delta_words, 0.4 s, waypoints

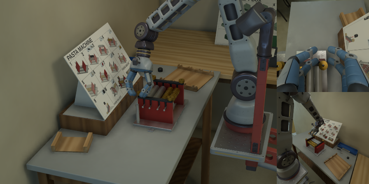R -40 829 1575, -18 87 -45, -93 -1 36, 26, tips 18 -21 147, 18 21 146, -18 21 147, -18 -21 147. Base. Camera 976, -2 46 89, 100 5 0

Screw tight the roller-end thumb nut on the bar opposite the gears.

R right 21 away 33 tipaway 1 tipright 1 open 1t500500500i500500500m500500500r500500500 B500500500
